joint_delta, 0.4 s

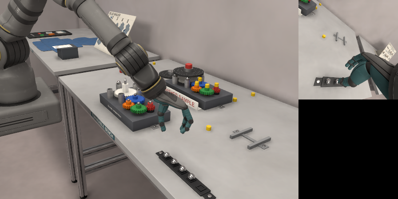R joints 51 35 -8 96 53 23 -68, 394 -407 105, 0 1 -100, 85 -53 -1, 37, tips 13 14 105, 18 64 106, 4 64 105. Torso joints 575. Base. Camera 15 -911 457, 47 79 -40, 86 -52 0

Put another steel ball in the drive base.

R564680489272490562501501t500500500i500500500m500500500 B500500500
